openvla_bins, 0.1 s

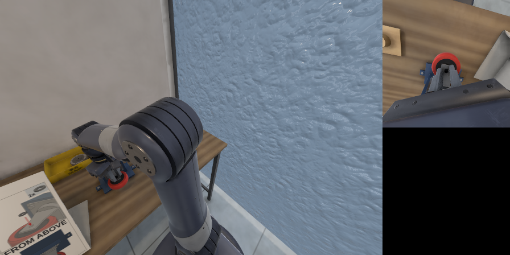R -312 200 527, -1 80 61, -29 58 -76, 18. Base. Camera 585, 0 -79 -61

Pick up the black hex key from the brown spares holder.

128 127 127 128 128 128 42 128 128 128
